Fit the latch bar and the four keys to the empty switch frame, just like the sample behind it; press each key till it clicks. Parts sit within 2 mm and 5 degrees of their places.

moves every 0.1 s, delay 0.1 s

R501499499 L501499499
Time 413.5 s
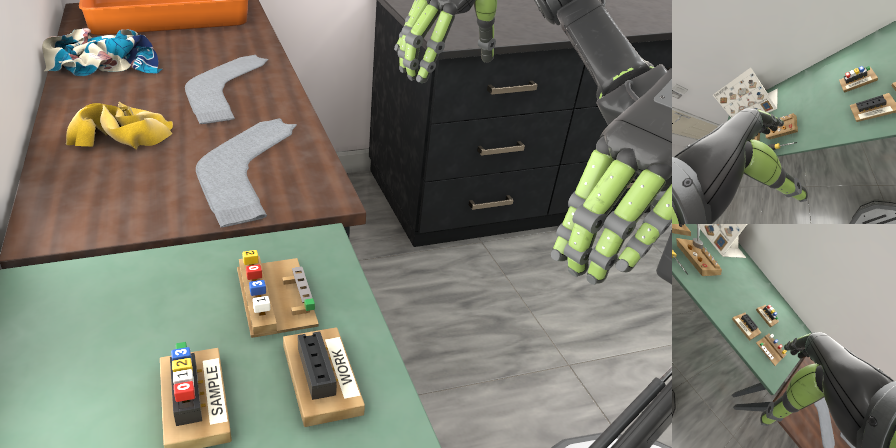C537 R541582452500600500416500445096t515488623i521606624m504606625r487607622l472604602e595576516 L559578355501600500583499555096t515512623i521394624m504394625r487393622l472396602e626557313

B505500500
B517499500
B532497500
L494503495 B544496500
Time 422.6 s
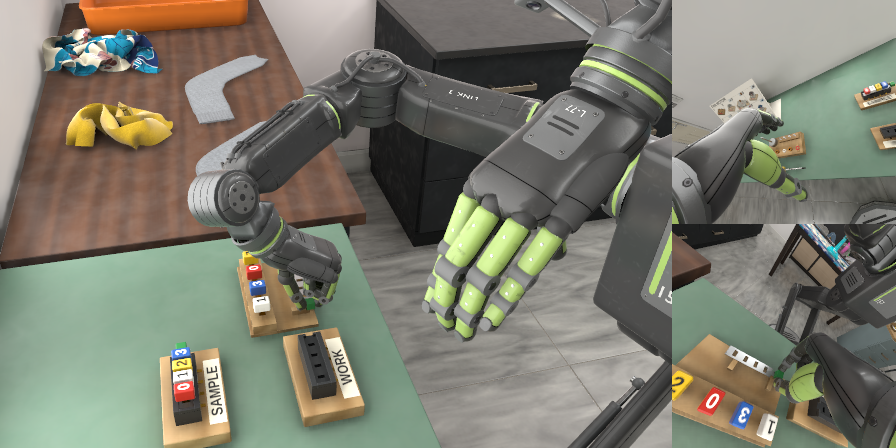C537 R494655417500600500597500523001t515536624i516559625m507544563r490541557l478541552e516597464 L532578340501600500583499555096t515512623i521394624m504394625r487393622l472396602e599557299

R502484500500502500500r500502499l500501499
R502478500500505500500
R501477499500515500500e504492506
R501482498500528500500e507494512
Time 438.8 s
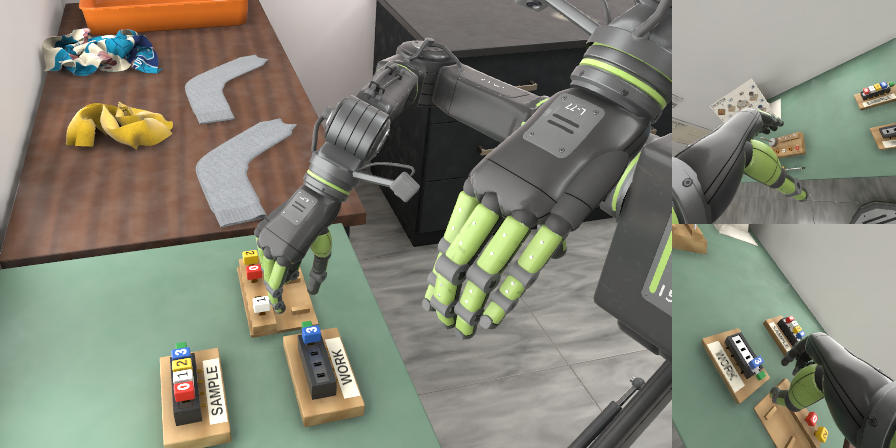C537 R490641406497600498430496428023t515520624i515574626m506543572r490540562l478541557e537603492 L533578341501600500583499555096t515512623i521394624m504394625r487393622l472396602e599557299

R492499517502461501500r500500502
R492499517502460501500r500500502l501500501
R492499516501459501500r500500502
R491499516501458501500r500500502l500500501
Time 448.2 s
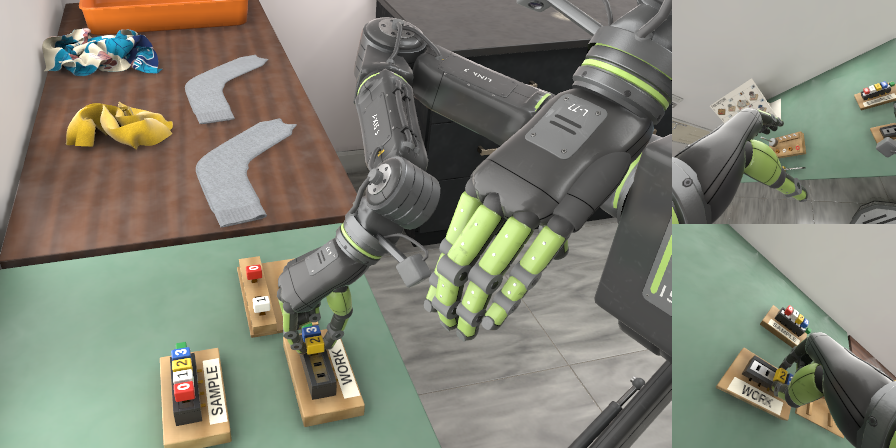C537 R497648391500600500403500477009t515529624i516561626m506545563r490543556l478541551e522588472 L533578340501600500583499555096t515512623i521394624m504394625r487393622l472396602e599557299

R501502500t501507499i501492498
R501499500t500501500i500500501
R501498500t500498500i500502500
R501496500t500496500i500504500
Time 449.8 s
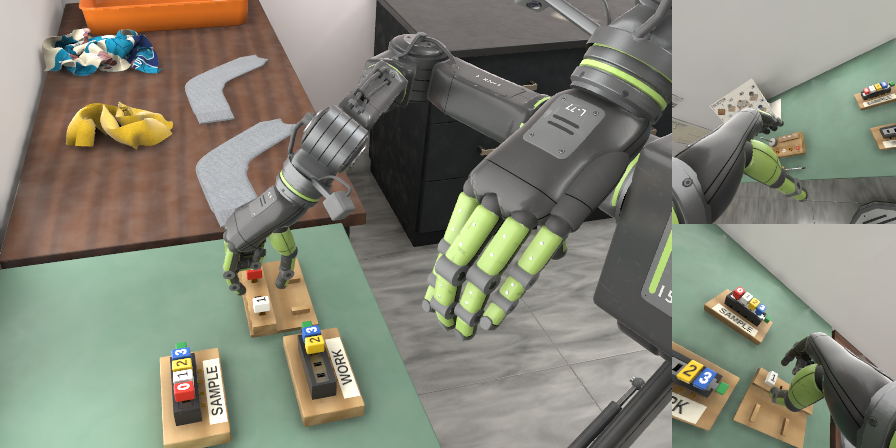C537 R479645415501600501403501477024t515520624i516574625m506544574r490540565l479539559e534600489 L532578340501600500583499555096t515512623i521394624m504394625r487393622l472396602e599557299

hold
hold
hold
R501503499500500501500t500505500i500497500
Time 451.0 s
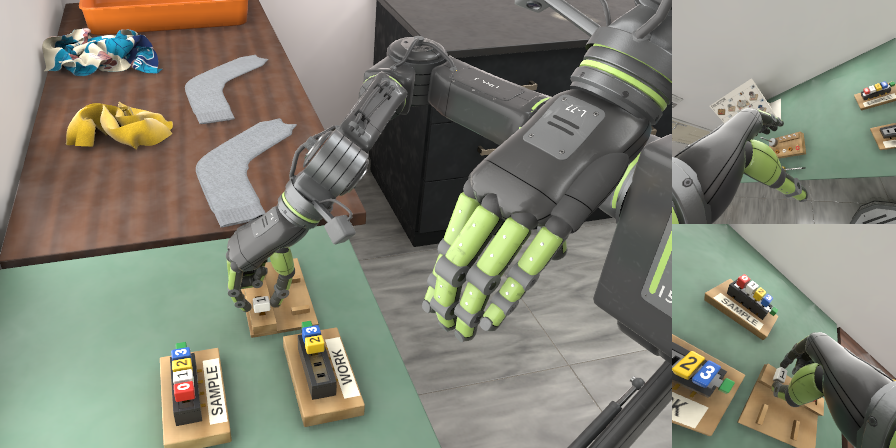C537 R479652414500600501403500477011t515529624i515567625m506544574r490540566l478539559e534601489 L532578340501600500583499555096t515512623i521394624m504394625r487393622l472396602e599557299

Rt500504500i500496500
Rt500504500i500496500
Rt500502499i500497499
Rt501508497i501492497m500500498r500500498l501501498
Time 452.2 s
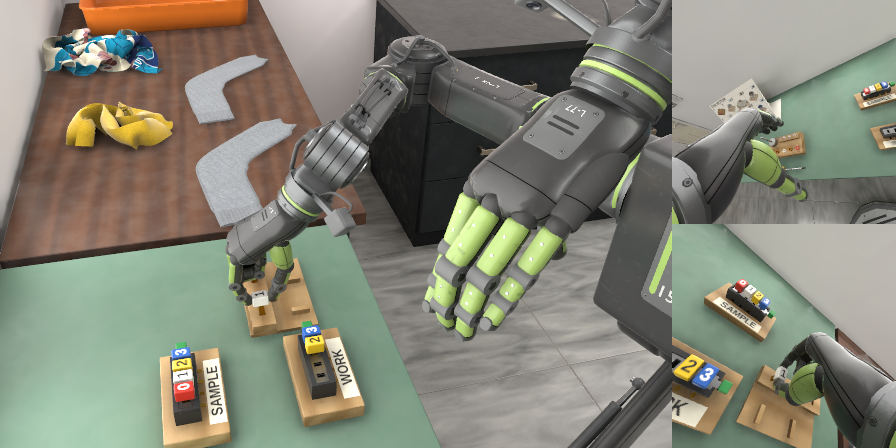C537 R479648414500600501403500477007t515533624i515564625m507544568r490540560l479540555e534601489 L532578340501600500583499555096t515512623i521394624m504394625r487393622l472396602e599557299

R511464487
R519468476500499500500m500500497r500501498l500501498
R521481472
R519493474
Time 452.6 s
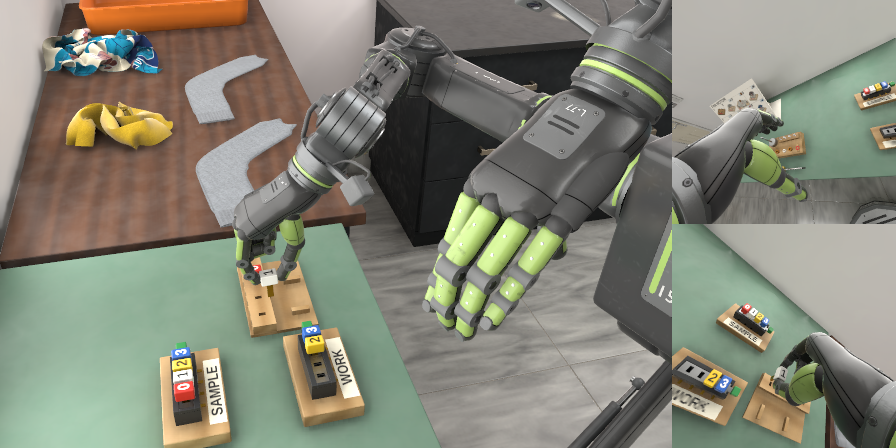C537 R484635407499600500403499477007t515533624i515564625m507544564r490541558l478541552e532596486 L533578340501600500583499555096t515512623i521394624m504394625r487393622l472396602e599557299

R518498476m500501499r499501499l500500499
R519499475
R524501469e486482475
R527504464r500502499e484480470
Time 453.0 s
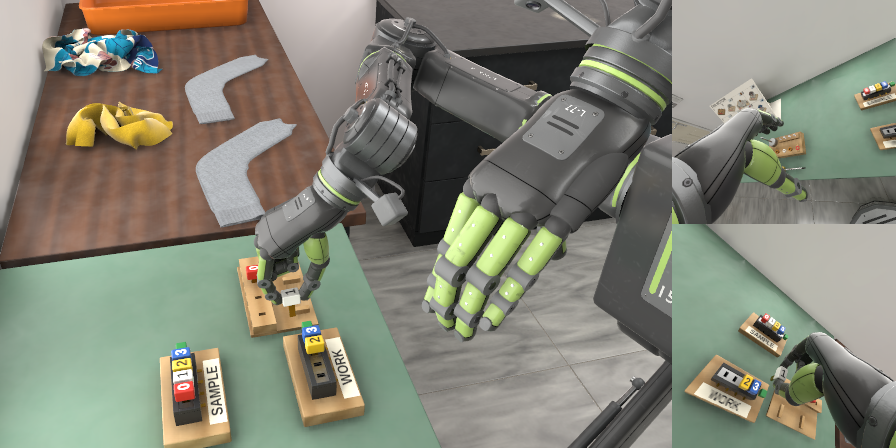C537 R490634398500600500403500477007t515533624i515564625m507545563r490541556l478542551e527591479 L532578340501600500583499555096t515512623i521394624m504394625r487393622l472396602e599557299

R521511473e488488476
R511518485
R505515495
R502508499
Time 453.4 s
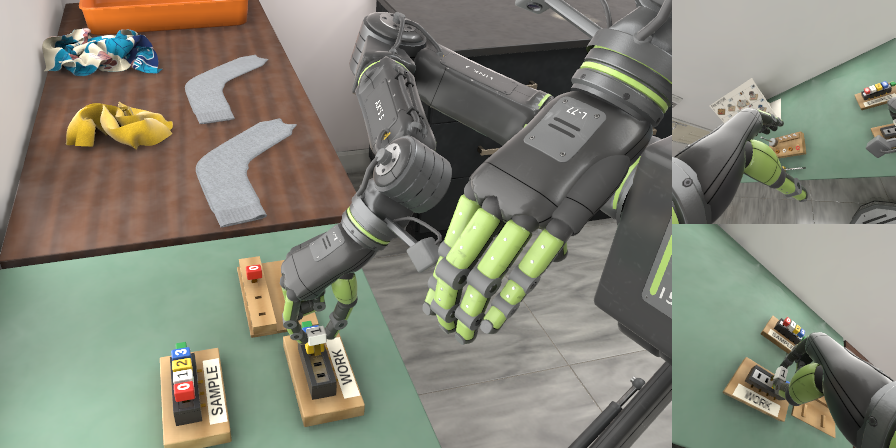C537 R498640387500600501403500477007t515533624i515564625m507545563r490543556l478542551e521585469 L532578340501600500583499555096t515512623i521394624m504394625r487393622l472396602e599558299

R501502500
hold
hold
hold
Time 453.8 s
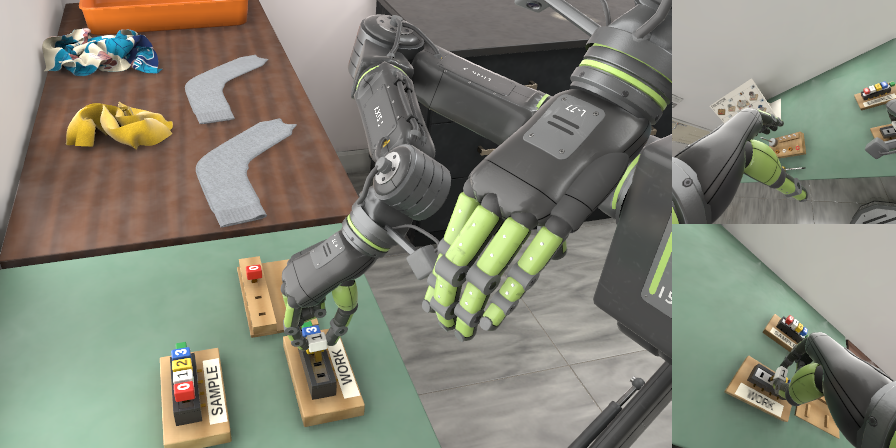C537 R499642387500600500403500477007t515533624i515564625m507545563r490543556l478542551e521586469 L532578340501600500583499555096t515512623i521394624m504394625r487393622l472396602e599558299

R502501500500500503500
R503504500500501505500
R503505500500501504500
R502504500
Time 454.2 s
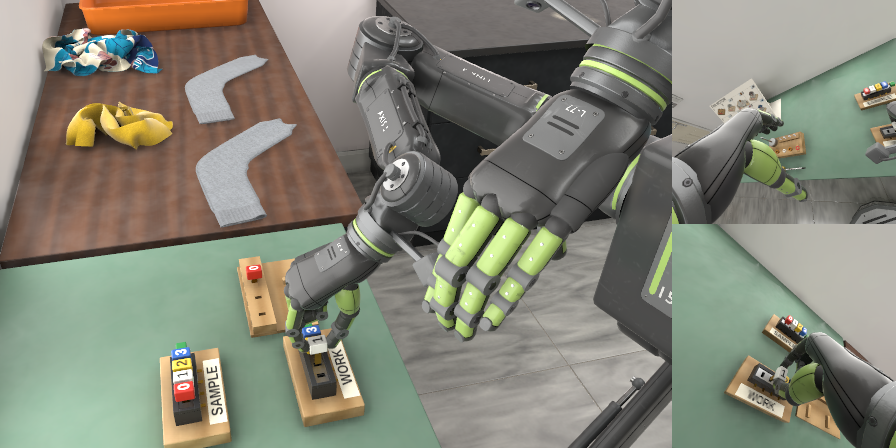C537 R499643387496600500403496477007t515533624i515564625m507545563r490543556l478542551e520586468 L532578340501600500583499555096t515512623i521394624m504394625r487393622l472396602e599558299

R501504500
R501503500
hold
hold
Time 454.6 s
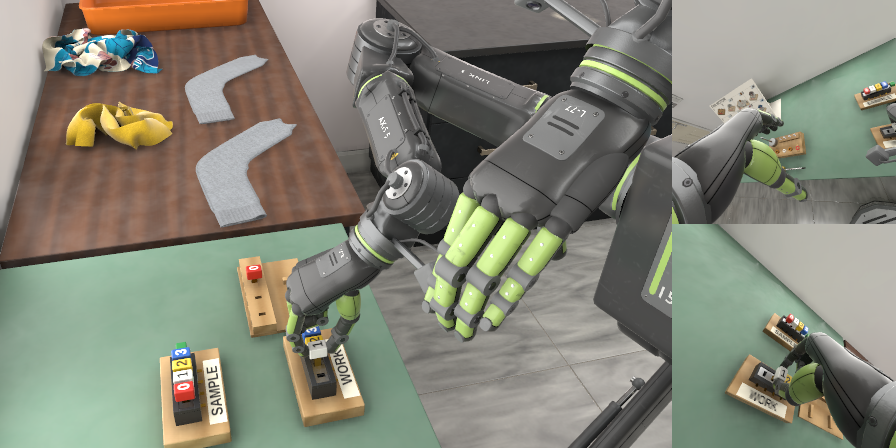C537 R499645387495600500403495478007t515533624i515564625m507545563r490543556l478542551e520587468 L532578340501600500583499555096t515512623i521394624m504394625r487393622l472396602e599558299

R501499499
hold
R501500500
R501502500
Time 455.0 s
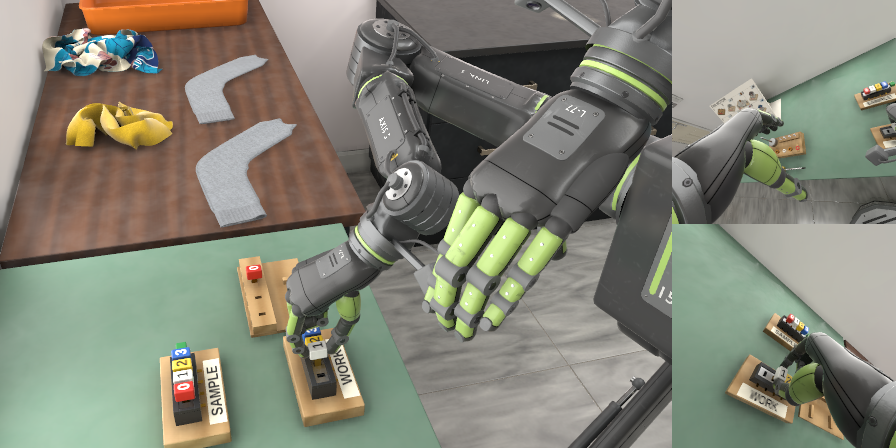C537 R499645387495600500403495478007t515533624i515564625m507545563r490543556l478542551e520587468 L532578340501600500583499555096t515512623i521394624m504394625r487393622l472396602e599558299

R501505500
R501507500
R501506500
R501505500
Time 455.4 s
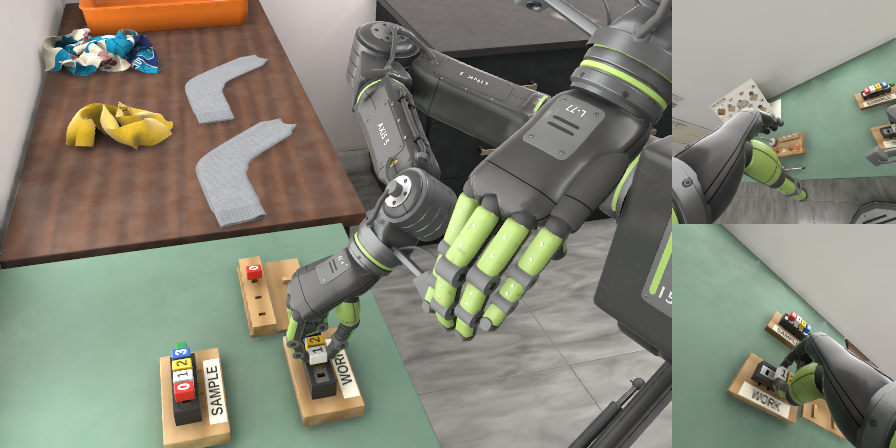C537 R499647387495600500403495477007t515533624i515564625m507545563r490543556l478542551e519588468 L532578340501600500583499555096t515512623i521394624m504394625r487393622l472396602e599558299

R501506500
hold
R500505500
hold
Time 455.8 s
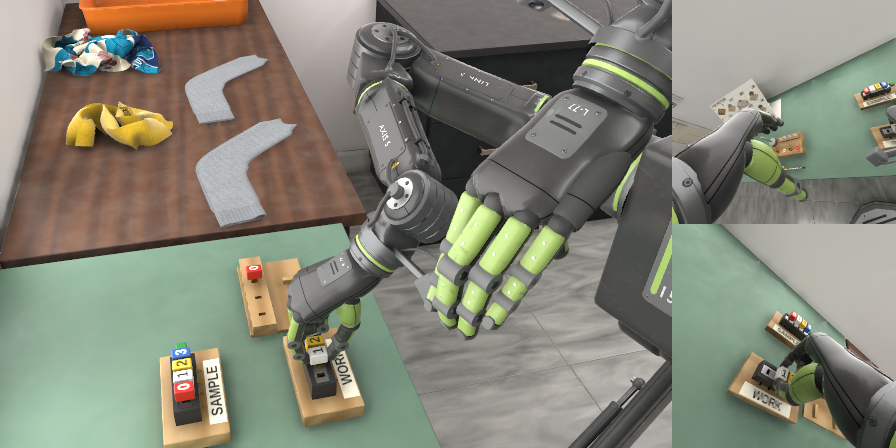C537 R499648387494600500403494477007t514533624i515564625m507545563r490543556l478542551e519589468 L533578341501600500583499555096t515512623i521394624m504394625r487393622l472396602e599558299

hold
R500501500t502509498i502491498
R501498500t501503499i501497499
R501497499t500499500i500501500
R501496499t499497500i499503500
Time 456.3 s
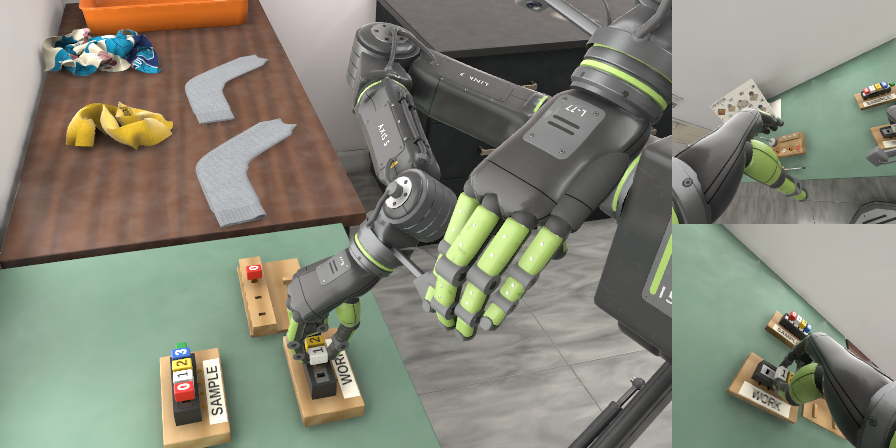C537 R499648387495600500403495478008t515532624i516565625m507545563r490543556l478542551e519589468 L532578340501600500583499555096t515512623i521394624m504394625r487393622l472396602e599558299

R501490500t500495500i500505500
R499485502t500490500i500508500m500499505r500498504l500499504
R494482513i500505500m500499506l500499503e510498517
R487482526m500500506r500498507l501498506
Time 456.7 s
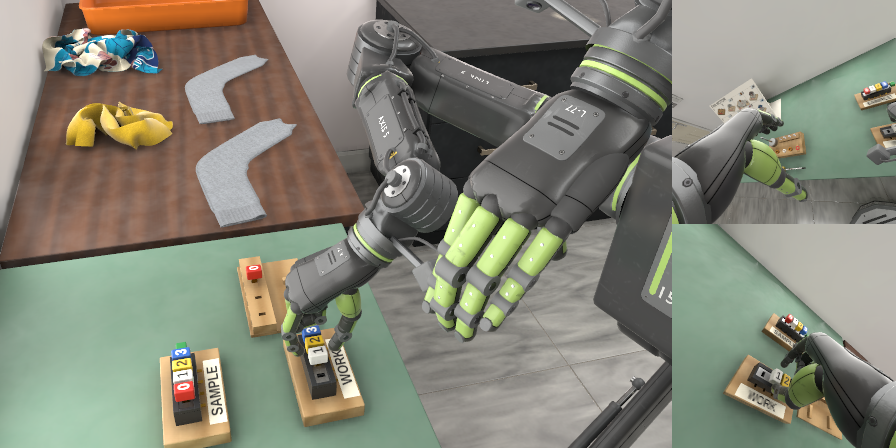C537 R498644388495600500403495477019t514524624i515572625m507544565r490542558l478541553e520588468 L532578340501600500583499555096t515512623i521394624m504394625r487393622l472396602e599558299

R481488537500500499500m499500506r500500504l501499503
R477495543500500498500i500501500m499499505r500500504l500500503
R476498546500501498500m500499504r500500502l500500502
R476498545m500500502r500500502
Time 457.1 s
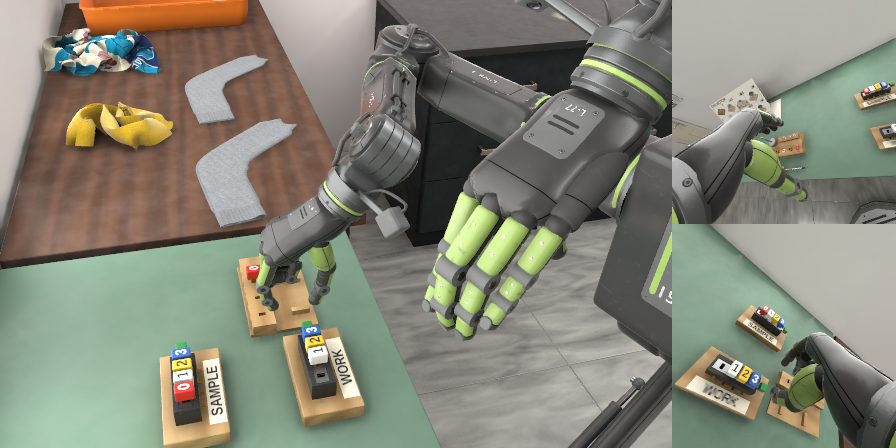C537 R491640402496600500403497478023t514520624i515573625m506544572r490541563l478540557e529594483 L532578341501600500583499555096t515512623i521394624m504394625r487393622l472396602e599558299

R476498545500500499500r500500502
R476500544l501500501
R479504540500500499500r500499501
R483508534
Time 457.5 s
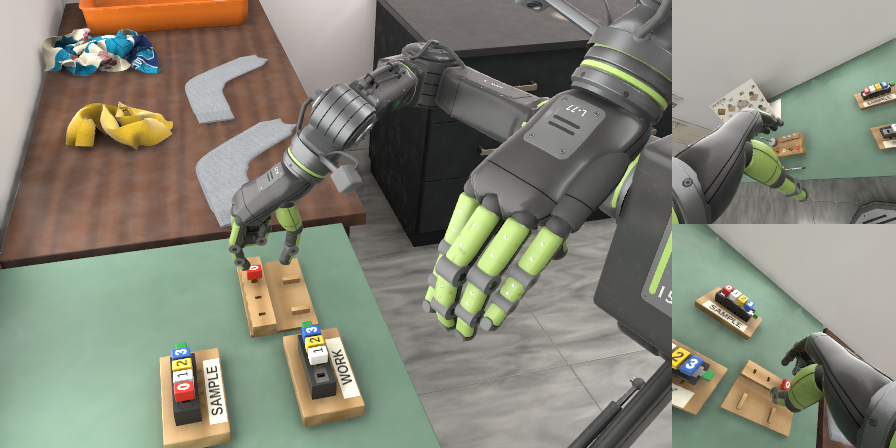C537 R479640424499600500402499478023t514520624i515574625m506543574r490541566l479539559e539604494 L533578340501600500583499555096t515512623i521394624m504394625r487393622l472396602e599558299

R490513521
R496516508501501500500
R499512501
R500506500
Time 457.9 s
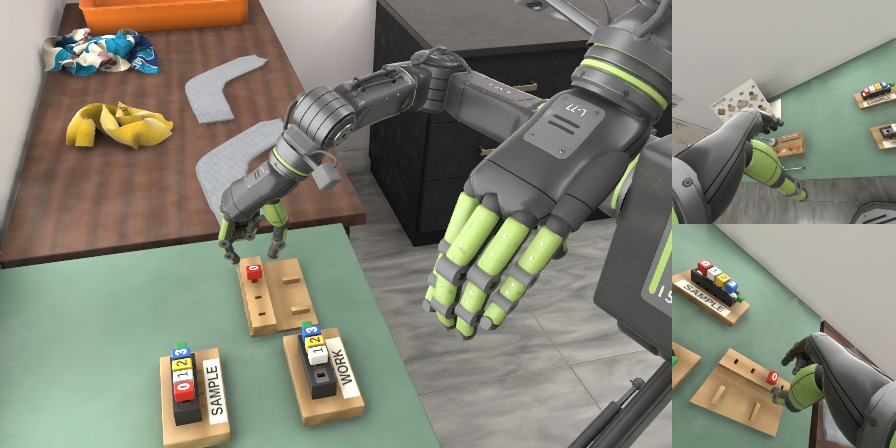C537 R475645431500600500402500478023t514520624i515574625m506543574r490540566l479539559e544608497 L533578341501600500583499555096t515512623i521394624m504394625r487393622l472396602e599558299

hold
hold
hold
R501504498t501504500i500496500
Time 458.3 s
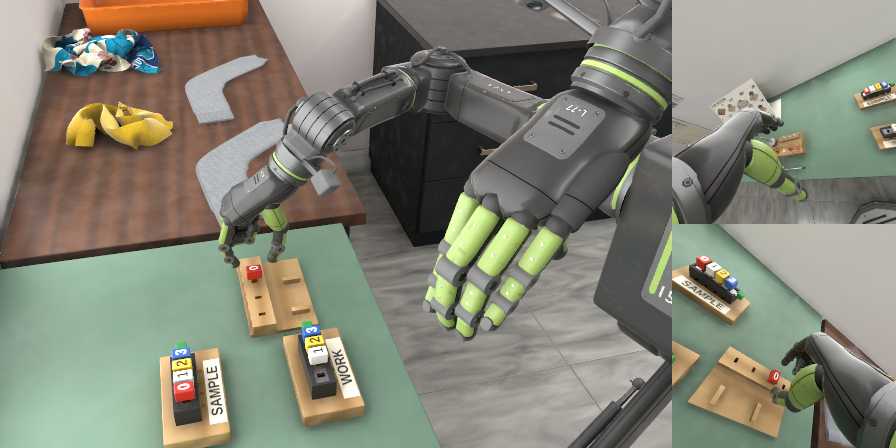C537 R475647432500600500402500479023t514520624i515574625m506543574r490540566l479539559e544608497 L533578340501600500583499555096t515512623i521394624m504394625r487393622l472396602e599558299

R500509498
R500510498500499500500
R500508499t500503500i500496500
R500505500
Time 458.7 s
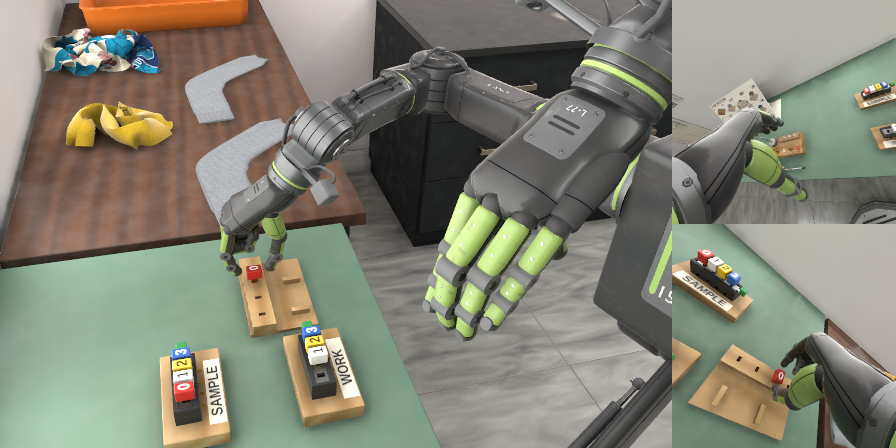C537 R474651431500600500402500478018t515524624i515570625m506543574r490540566l479539559e544608497 L533578340501600500583499555096t515512623i521394624m504394625r487393622l472396602e599558299

R501502500t500503500i500497500
Rt500503500i500497500
Ri500497500
Rt500503500i500496500
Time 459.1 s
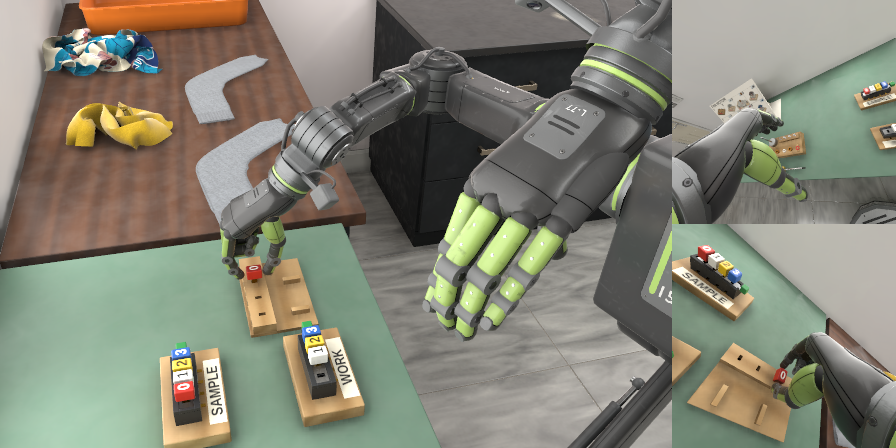C537 R474652431500600500402500478014t515527624i516567625m506543574r490540566l479539559e544608497 L533578340501600500583499555096t515512623i521394624m504394625r487393622l472396602e599558299

Rt500503500i500496500
Rt500503500i500496500
Rt500499500i499500500
Rt500504499i500496499
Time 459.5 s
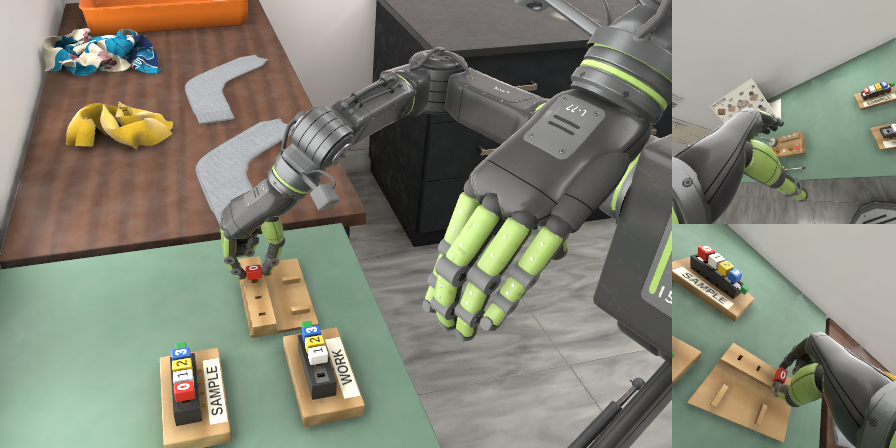C537 R474652431500600500402500478010t515529624i516564626m506543574r490540566l479539559e544608497 L533578340501600500583499555096t515512623i521394624m504394625r487393622l472396602e599558299

Rt500510497i501490497m500500497r500500497l500500498
Rt501514496i502487496
Rm500500497r500500497l501500497
Ri502487496m500500497r500500497
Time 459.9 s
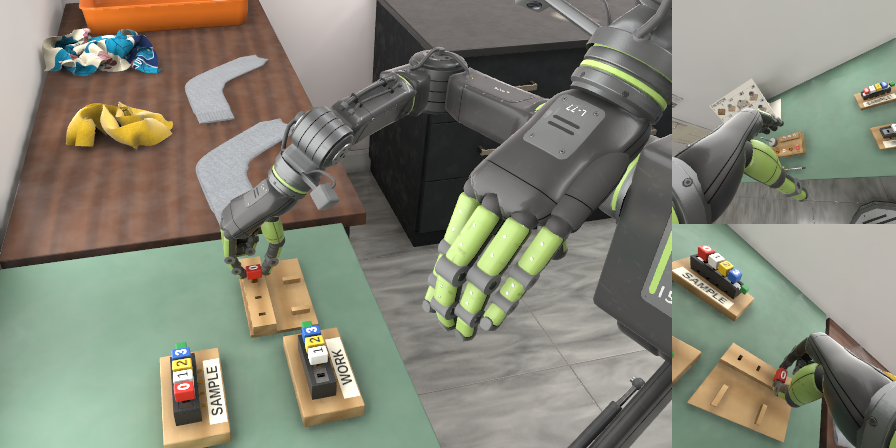C537 R474652431500600500402500478008t515530624i515563625m506544572r490540564l479540558e544608497 L533578340501600500583499555096t515512623i521394624m504394625r487393622l472396602e599558299

Rm500500497r500500497l501500498
Rt501513497m500500497r500500497l500500498
Rm500500497r500500497l500500498
hold
Rm500500497r500501497l500501498
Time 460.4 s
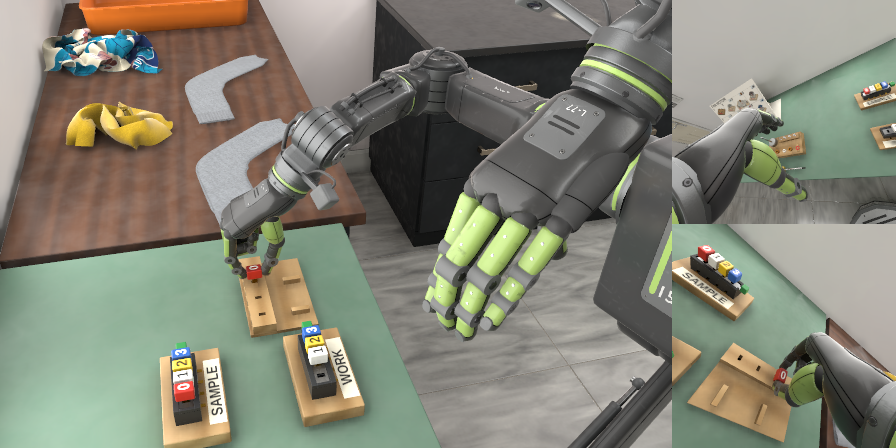C537 R474652431500600500402500478008t515530624i515562625m506544568r490540560l479540554e544608497 L533578340501600500583499555096t515512623i521394624m504394625r487393622l472396602e599558299

hold
R501498499m500500497l500501498
R501494499
R501487500m500501498r499501499l500501499
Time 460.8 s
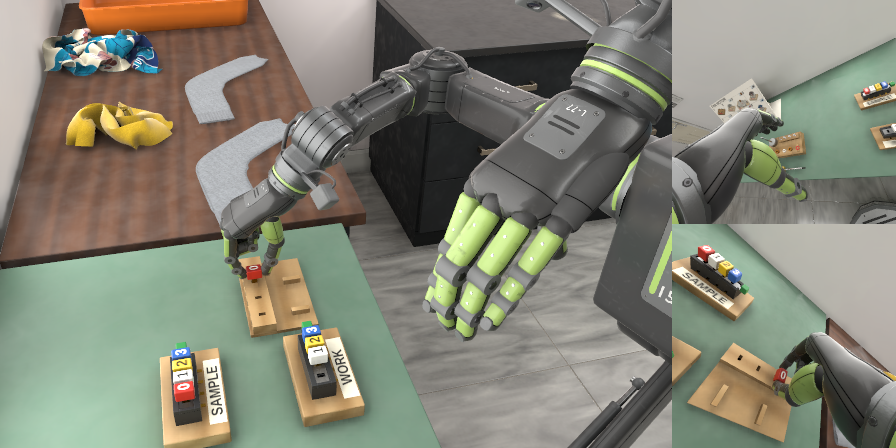C537 R474652431500600500402500478008t515530624i515562625m506544564r490541557l479541552e544608497 L533578340501600500583499555096t515512623i521394624m504394625r487393622l472396602e599558299

R501476500
R501466498
R507463487r500502499
R513466475
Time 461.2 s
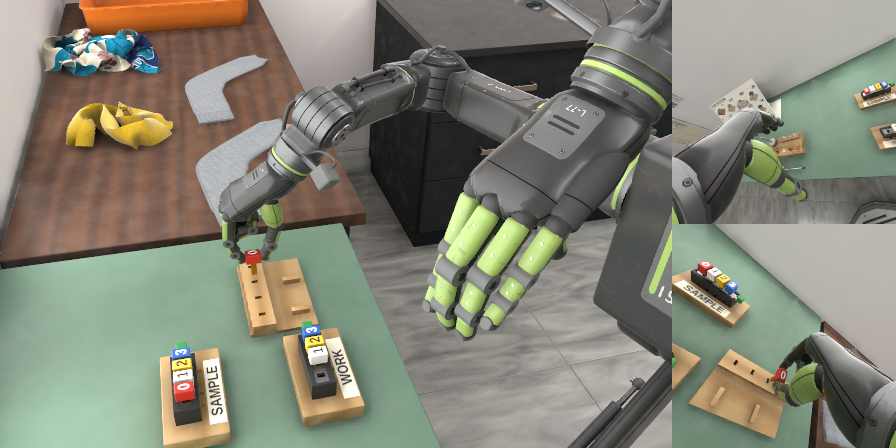C537 R474643431500600500402500478008t515530624i515562625m506545562r490541556l478542551e543607497 L533578340501600500583499555096t515512623i521394624m504394625r487393622l472396602e599558299

R520478462
R525492454500499500500e481478482
R527499450e478474477
R527499449e476472472
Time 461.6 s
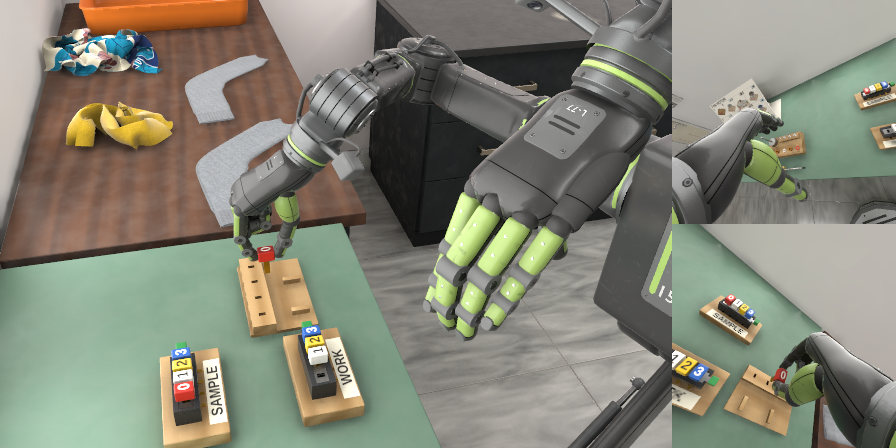C537 R482634416500600500403500477008t515530624i515562625m506545562r490543556l478542551e536600491 L533578340501600500583499555096t515512623i521394624m504394625r487393622l472396602e599557299

R528500450e476472467
R527499452
R525501455500499500500
R523505459
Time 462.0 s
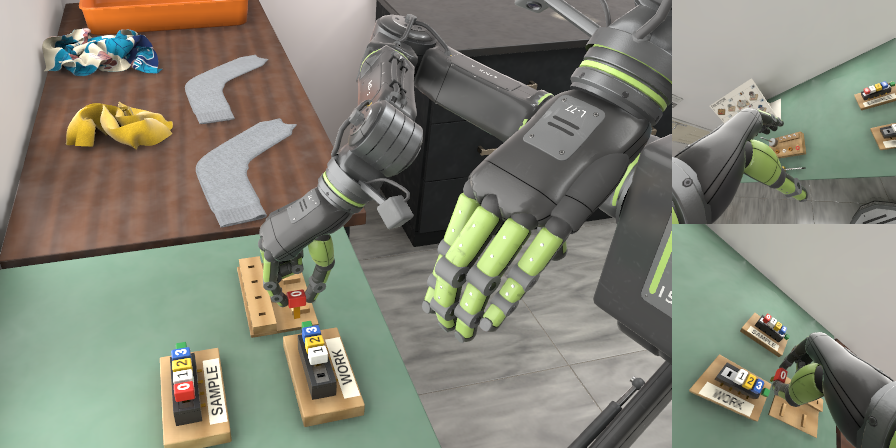C537 R493634395499600500403499477008t515530624i515562625m506545562r490543556l478542551e525588477 L532578340501600500583499555096t515512623i521394624m504394625r487393622l472396602e599557299

R515513472
R508518486
R504514496
R502506499
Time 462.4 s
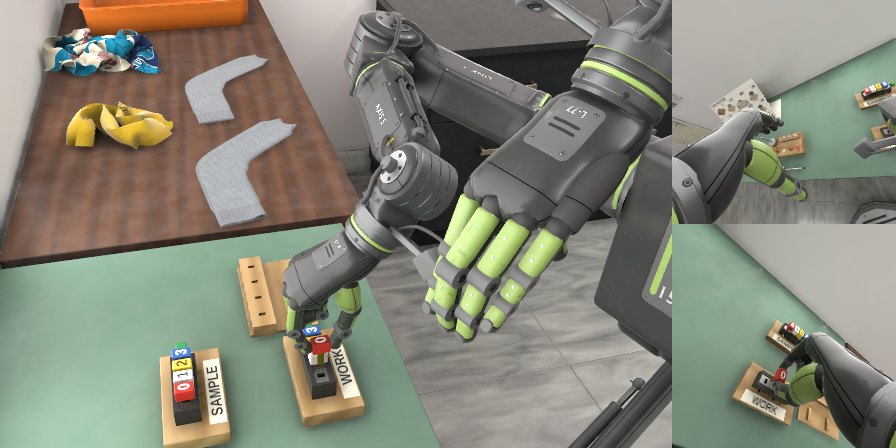C537 R499640382499600501403500477008t515530624i515562625m506545562r490543556l478542551e519584464 L532578340501600500583499555096t515512623i521394624m504394625r487393622l472396602e599557299

hold
hold
R501499500
hold
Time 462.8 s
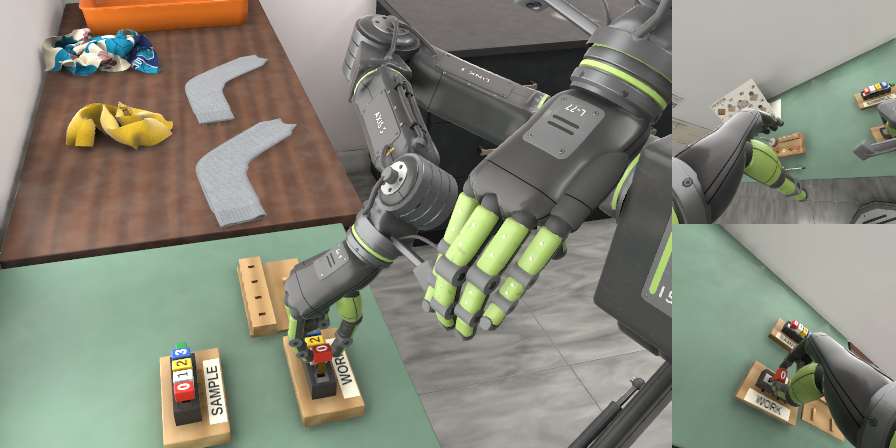C537 R500642382500600500403500476008t515530624i515562625m506545562r490543556l478542551e518584464 L532578340501600500583499555096t515512623i521394624m504394625r487393622l472396602e599557299

hold
hold
R501501500e501496499
R501503500500501501500e500497498
R501503499
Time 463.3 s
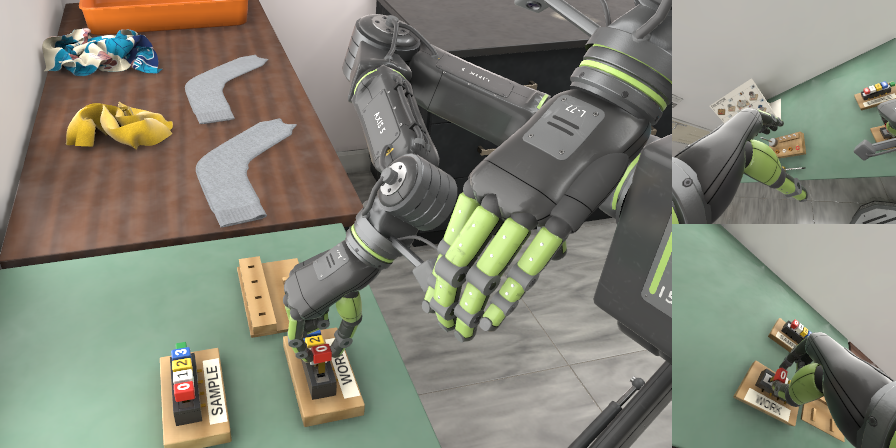C537 R499642382500600500403500476008t515530624i515562625m506545562r490543556l478542551e519584464 L532578340501600500583499555096t515512623i521394624m504394625r487393622l472396602e599557299

R501504499
R501504500
R501503500
R501501500
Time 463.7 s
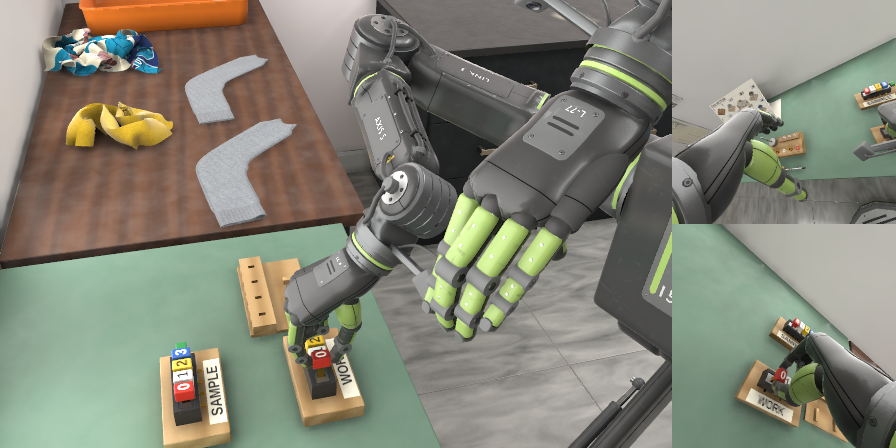C537 R499644382499600500403499477008t515530624i515562625m506545562r490543556l478542551e518584463 L532578340501600500583499555096t515512623i521394624m504394625r487393622l472396602e599557299

R501500500
hold
hold
R501502499
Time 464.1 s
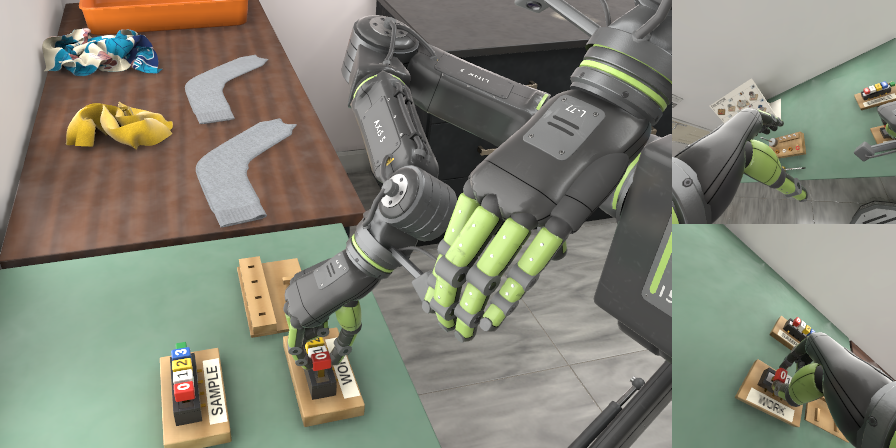C537 R499645382499600500403499477008t515530624i515562625m506545562r490543556l478542551e518585463 L532578340501600500583499555096t515512623i521394624m504394625r487393622l472396602e599557299

R501505499
R501506500
R501506500
R501505500
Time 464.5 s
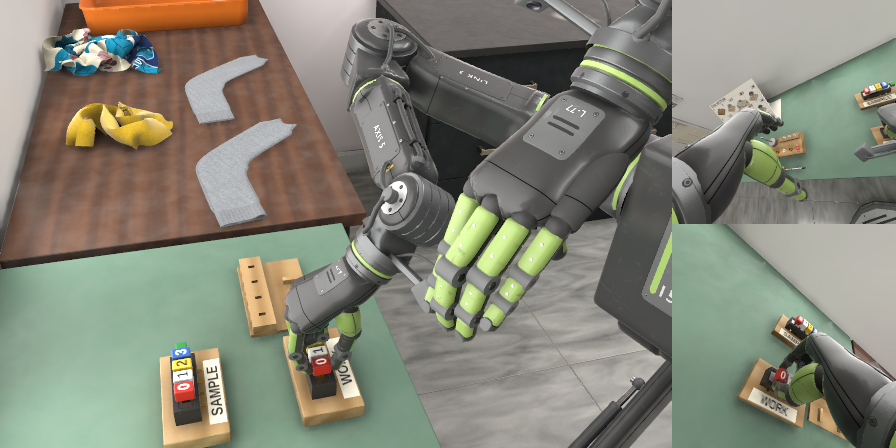C537 R499647382499600500403499477008t515530624i515562625m506545562r490543556l478542551e518585463 L532578340501600500583499555096t515512623i521394624m504394625r487393622l472396602e599557299

R501506500501500500500
hold
hold
hold
R501501500t501507498i501494498
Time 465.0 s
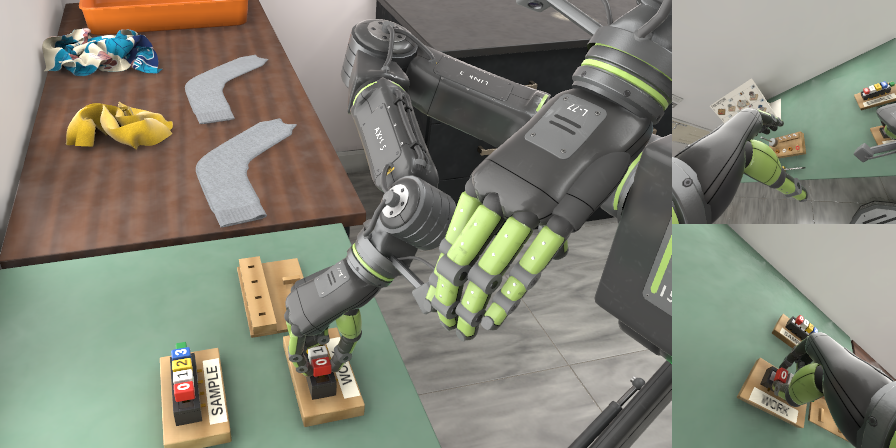C537 R499648382498600500403498477008t515530624i515562625m506545562r490543556l478542551e517586462 L533578341501600500583499555096t515512623i521394624m504394625r487393622l472396602e599557299

R501498501t499500500i500499500
R501497500t500498500i500502500
R501495500t500496500i500504500
R502489500t500491500i500510500m500500502r500499502l500499501
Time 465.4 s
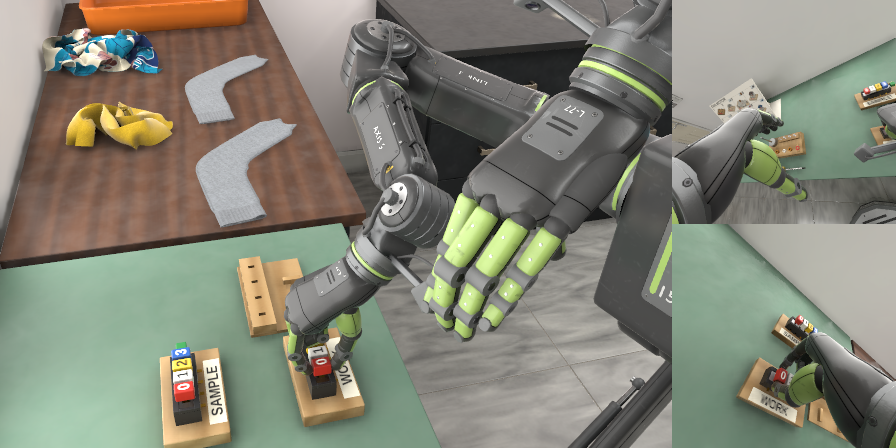C537 R499647382499600501403499477011t515528624i515564625m506545562r490543556l478542551e517586463 L532578340501600500583499555096t515512623i521394624m504394625r487393622l472396602e599557299

R503480500t501491500i500510500m500497504r500498506l501497503
R508467502m500499508r500499504l500498505
R515457504t500498500m500499507r500497504l500499503e509483507
R526456506500500499500m500500506r500499505l500500502e510482508
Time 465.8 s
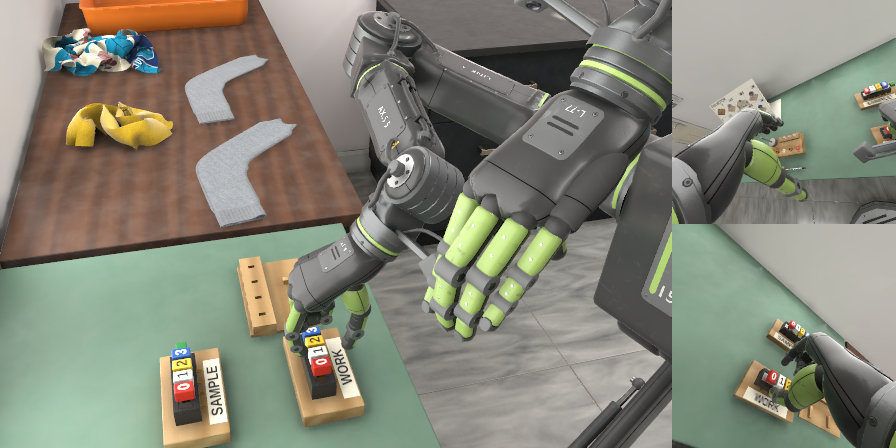C537 R501637383499600500403499477024t515519624i515574625m506543568r490541560l478539555e519583464 L532578340501600500583499555096t515512623i521394624m504394625r487393622l472396602e599557299

R534462508m500500504l501500502e510483507
R531471508500500499500
R525480506r500500502l500500502
R516488503l500500502
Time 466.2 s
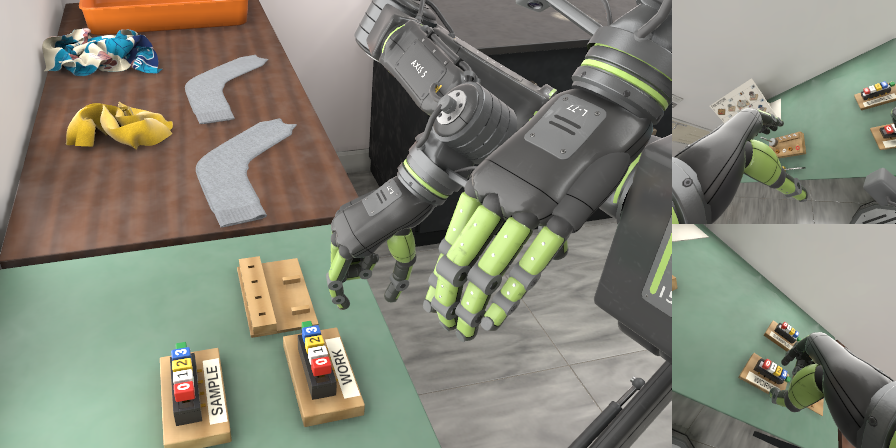C537 R513622386499600500403499477024t515519624i515574625m506543573r490540565l479539557e523576467 L533578340501600500583499555096t515512623i521394624m504394625r487393622l472396602e599557299

R508494501r500500501
R503497500l501500502
R502498499
Rl500500501
